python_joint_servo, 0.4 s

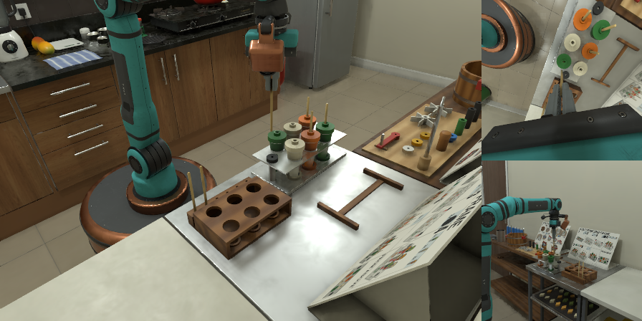R joints 7 0 89 -1 91 63, 647 -73 263, 0 -1 -100, 94 34 -1, 5. Camera 997 -751 570, -46 69 -56, 85 52 -5
arm.servo_j([0.119, -0.007, 1.562, -0.010, 1.586, 1.104])
arm.gripper.move(0.005)

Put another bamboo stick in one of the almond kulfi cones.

arm.servo_j([-0.012, 0.020, 1.534, -0.002, 1.587, 1.235])
arm.gripper.move(0.000)
